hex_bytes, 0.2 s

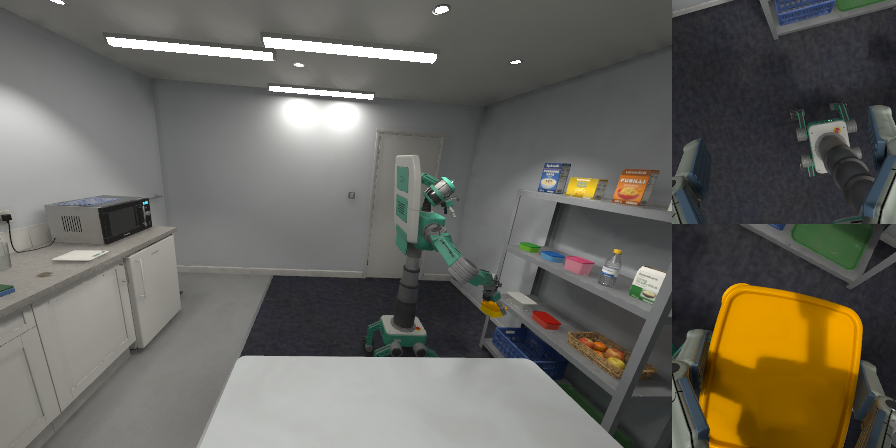R 974 773 1269, 44 89 15, 31 0 -95, 108. L 918 364 1886, 37 93 2, 5 0 -100, 116. Base. Camera 880, 2 25 97, 100 -6 0

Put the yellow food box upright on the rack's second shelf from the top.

800800800800800800270800800800800800800000B1C8E47FC
